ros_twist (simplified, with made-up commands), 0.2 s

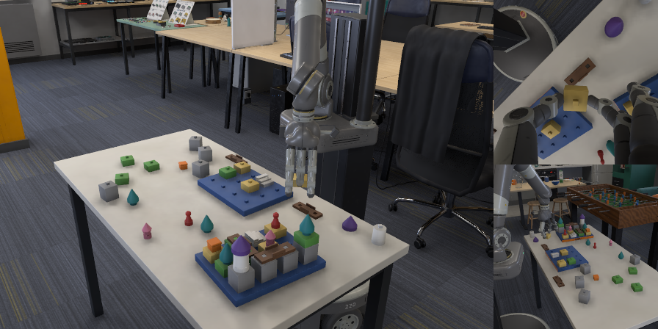R 297 370 117, 0 0 -100, 46 89 0, 38, tips 0 -32 175, 30 99 175, 0 29 178, -30 94 177. Base. Camera 854 1399 684, -32 -85 -42, -94 35 0

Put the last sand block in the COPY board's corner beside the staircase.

twist: {linear: {x: 0.026, y: -0.082, z: 0.001}, angular: {x: 0.01, y: 0.00, z: -0.89}}
gripper: {position: 0.024}
thumb: {thumb_x: 0.000, thumb_y: 0.000, thumb_z: 0.000}
index: {index_x: 0.000, index_y: 0.000, index_z: 0.000}
middle: {middle_x: 0.000, middle_y: 0.000, middle_z: 0.000}
ring: {ring_x: 0.000, ring_y: 0.000, ring_z: 0.000}
cmd_vel: {linear: {x: 0.000, y: 0.000}, angular: {z: 0.00}}
